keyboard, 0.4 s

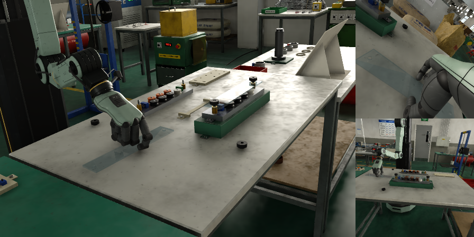R -157 433 891, -1 100 1, 78 2 -63, 30, tips 22 22 131, 22 90 131, 8 53 78, -13 51 70. Base. Camera 435, -2 37 93, 100 6 0

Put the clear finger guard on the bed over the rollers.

> r2 x15 middle 0 1 -1 ring 0 1 -1
